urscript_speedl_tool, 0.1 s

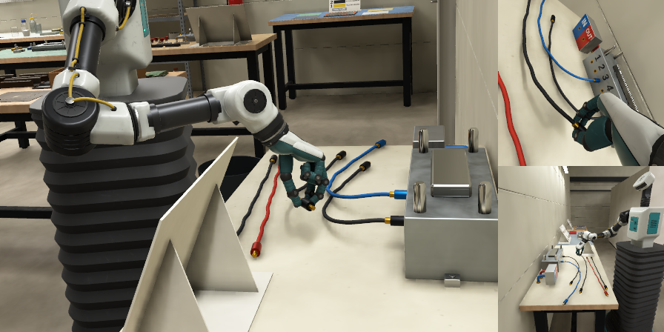R 68 439 1187, 1 98 -21, 91 8 41, 11, tips 15 33 124, 24 58 125, 6 61 125, -10 41 57, -21 41 52. Base. Camera 521, -3 29 96, 100 9 0

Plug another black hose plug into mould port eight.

speedl(in_tool([-0.175, 0.030, 0.008, 0.31, -0.17, -0.94]), a=5)
rq_move(255)
set_thumb([0.000, 0.000, 0.000])
set_index([0.000, 0.000, 0.000])
set_middle([0.000, 0.000, 0.000])
set_ring([0.000, 0.000, 0.000])
set_little([0.000, 0.000, 0.000])
set_base([0.000, 0.000, 0.00])
